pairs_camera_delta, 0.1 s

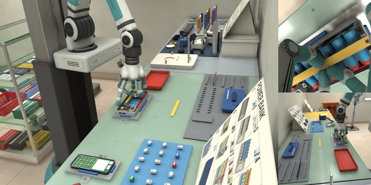R -28 14 1213, 0 91 41, 95 13 -30, 7, tips 0 -14 133, 91 -30 145, 7 8 131, -6 8 132, -90 -29 145. Base. Camera 1343, -7 -90 -44

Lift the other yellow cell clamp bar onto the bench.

position x=+0 y=+0 z=+0 rotation rx=+0.0 ry=+0.0 rz=+0.1 grip=-7 thumb thumb_x=+0 thumb_y=+4 thumb_z=-3 index index_x=-1 index_y=+0 index_z=+0 middle middle_x=-2 middle_y=-2 middle_z=-2 ring ring_x=+3 ring_y=-4 ring_z=-3 little little_x=+0 little_y=+0 little_z=+0 | base forward=+0 left=+0 turn_left=+0.0
